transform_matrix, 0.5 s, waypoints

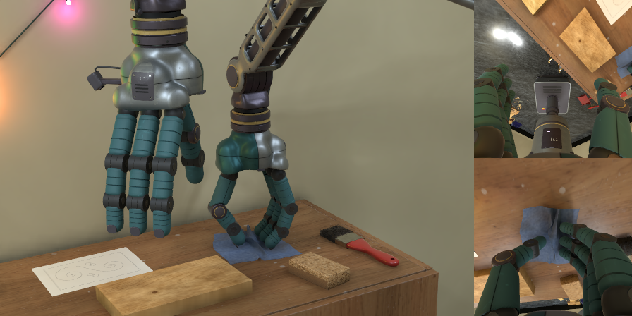R 754 -451 29, 0 0 -100, -83 -55 -1, 32, tips 0 -32 232, 37 28 235, 0 29 234, -37 29 234. L 757 -7 273, 0 0 -100, 0 -100 0, 202, tips 0 120 232, 37 -117 234, 0 -117 234, -37 -117 234. Camera 294 1078 677, 29 -91 -29, -95 -30 -3
right matrix: 0.554 -0.833 0.004 0.754 -0.833 -0.554 0.002 -0.451 0.000 -0.005 -1.000 0.029; gripper: 0.032; thumb: 0.000 -0.032 0.232; index: 0.037 0.028 0.235; middle: 0.000 0.029 0.234; ring: -0.037 0.029 0.234
left matrix: 1.000 0.000 -0.002 0.757 0.000 -1.000 0.002 -0.007 -0.002 -0.002 -1.000 0.273; gripper: 0.202; thumb: 0.000 0.120 0.232; index: 0.037 -0.117 0.234; middle: 0.000 -0.117 0.234; ring: -0.037 -0.117 0.234

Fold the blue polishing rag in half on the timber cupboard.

right matrix: 0.546 -0.838 -0.019 0.760 -0.838 -0.546 0.000 -0.447 -0.010 0.016 -1.000 0.028; gripper: 0.017; thumb: 0.000 -0.024 0.232; index: 0.037 0.021 0.234; middle: 0.000 0.022 0.234; ring: -0.037 0.023 0.234
left matrix: 1.000 0.000 -0.001 0.757 0.000 -1.000 0.001 -0.008 -0.001 -0.001 -1.000 0.273
